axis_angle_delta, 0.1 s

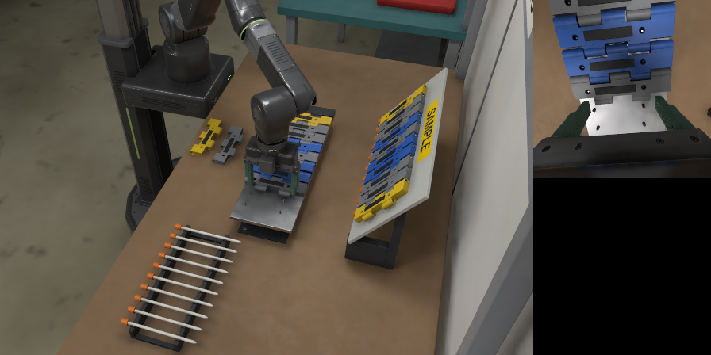R 483 -494 93, 0 0 -100, 100 -3 0, 97. Base. Camera 740 -1357 1009, -21 68 -70, 96 29 -1

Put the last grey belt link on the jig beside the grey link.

position: -1.2 1.5 2.7; rotation: 0.02 0.02 -1.00 3.0
base: 0.0 0.0 0.0
